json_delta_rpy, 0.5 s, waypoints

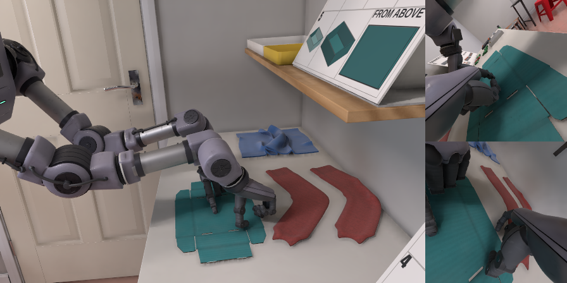R 710 -110 2, 4 -13 -99, 84 55 -4, 27, tips 16 19 108, 24 78 110, 5 44 74, -11 40 66, -27 37 60. L 621 20 -5, 19 -16 -97, -7 98 -18, 0, tips 32 -78 95, 27 -118 118, 5 -40 64, -11 -38 59, -27 -36 55. Base. Camera 597 -813 490, 3 94 -35, 100 -5 -6

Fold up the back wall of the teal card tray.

{"right": {"position": {"x": -4.5, "y": -0.9, "z": 4.0}, "rotation": {"roll": -0.1, "pitch": 0.6, "yaw": 0.2}, "grip": 0.24, "thumb": {"thumb_x": -0.1, "thumb_y": 0.3, "thumb_z": 0.4}, "index": {"index_x": -1.0, "index_y": -8.4, "index_z": -2.3}, "middle": {"middle_x": 0.0, "middle_y": 0.0, "middle_z": 0.7}, "ring": {"ring_x": 0.0, "ring_y": 0.0, "ring_z": -0.1}, "little": {"little_x": 0.3, "little_y": -0.8, "little_z": 0.6}}, "left": {"position": {"x": -5.6, "y": 2.6, "z": -16.7}, "rotation": {"roll": 4.1, "pitch": 0.5, "yaw": 0.6}, "thumb": {"thumb_x": 0.0, "thumb_y": 0.0, "thumb_z": -0.1}, "index": {"index_x": -3.1, "index_y": 32.7, "index_z": 7.4}, "middle": {"middle_x": 0.0, "middle_y": 0.3, "middle_z": 0.3}, "ring": {"ring_x": 0.2, "ring_y": 0.0, "ring_z": 0.1}, "little": {"little_x": 0.3, "little_y": -0.1, "little_z": -0.1}}, "base": {"forward": 0.1, "left": 0.1, "turn_left": 0.0}}
